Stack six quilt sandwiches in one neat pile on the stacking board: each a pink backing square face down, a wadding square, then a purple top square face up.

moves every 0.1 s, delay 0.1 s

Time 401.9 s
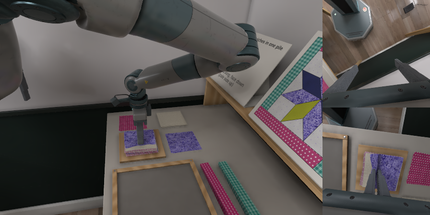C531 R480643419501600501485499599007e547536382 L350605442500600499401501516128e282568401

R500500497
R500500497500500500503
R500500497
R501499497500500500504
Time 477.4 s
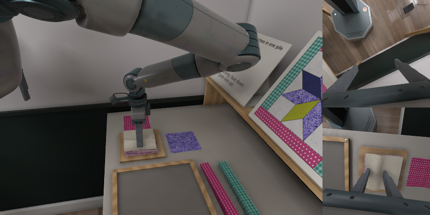C531 R480641417501600500489500599045e547536382 L350605442500600499401501516128e282568401

hold
R500500499500500500505
hold
R500499500500500500504
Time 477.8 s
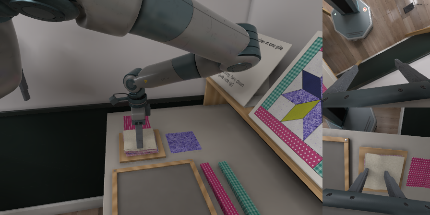C531 R480641417500600501489499599055e547536381 L350604442500600499401501516128e282568401

hold
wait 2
R500498499501499500500
R500496498502499500507
R501495496
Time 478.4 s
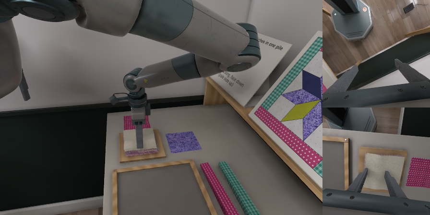C531 R480641417500600501488499599066e547536381 L350605442500600499401501516128e282568401

R502496494502499500507
R502498494
R501500495
R500502497
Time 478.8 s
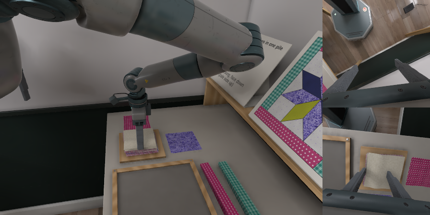C531 R480640416500600503487497599073e549535379 L350604442500600499401501516128e282568401

R500503499
R500503499
hold
R499501499
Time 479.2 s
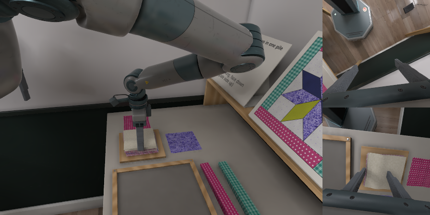C531 R480641416500600503487497599073e549536379 L350605442500600499401501516128e282568401

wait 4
R499500499
hold
hold
R499500500499500500503
R499500502499500500493
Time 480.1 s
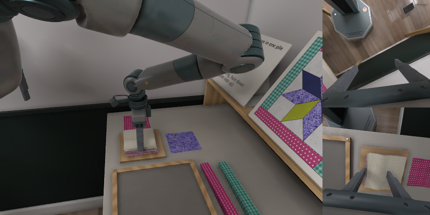C531 R480642416500600503487497599074e548536379 L350605442500600499401501516128e282568401

R499499503
R499499504499500500490
R499499503
R499500503500500500493
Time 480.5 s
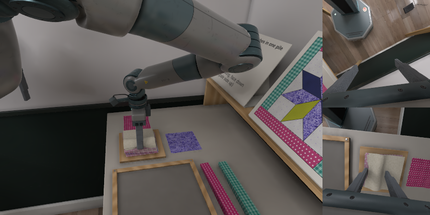C531 R480642417500600502487498599060e548536381 L350605442500600499401501516128e282568401

R500500503
R500500503500500500495
R500500503
R499500503
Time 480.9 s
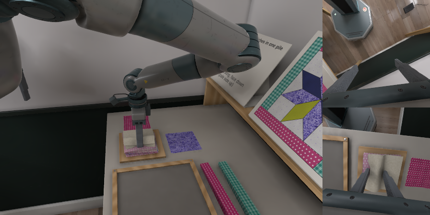C531 R480642418500600502487498599048e547536381 L350604442500600499401501516128e282568401

hold
hold
hold
R500499500500500500497
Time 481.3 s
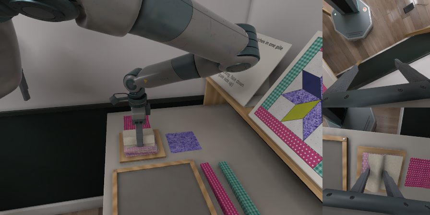C531 R479642419500600502487498599048e547536382 L350605442500600499401501516128e282568401

hold
hold
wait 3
R500500498500500500504
R500499497500500500509
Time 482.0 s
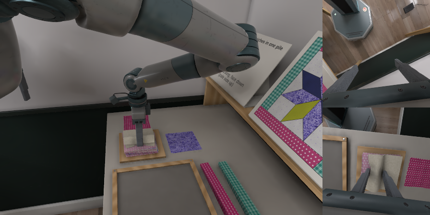C531 R479642419500600502487498599045e547536382 L350605442500600499401501516128e282568401

R500499496
R500498495500500500505
R501498495
R501498495
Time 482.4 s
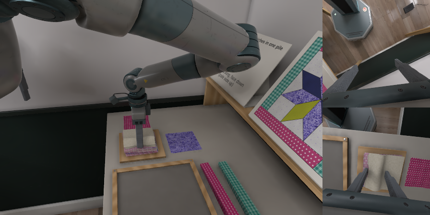C531 R479641418500600502487498599059e547536381 L350605442500600499401501516128e282568401

hold
hold
hold
R500499499500500500504
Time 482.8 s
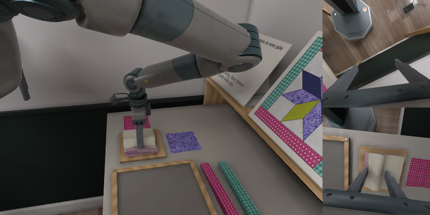C531 R480641417500600502487498599059e548536381 L350605442500600499401501516128e282568401

hold
hold
R499499499500500500496
hold
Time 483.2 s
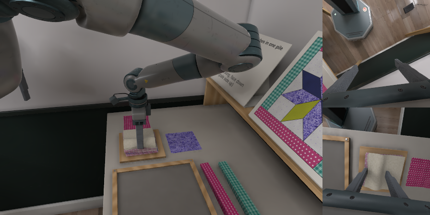C531 R480641417500600502487498599059e548536381 L350605442500600499401501516128e282568401

hold
R500499499
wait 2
R500499500501500500504
R500499500500500500497
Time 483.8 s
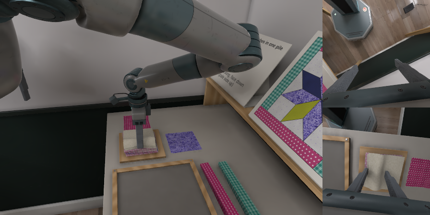C531 R480641417500600502487498599063e548536381 L350605442500600499401501516128e282568401

hold
R499499501499501499496
R499499502
R499498503498500499493
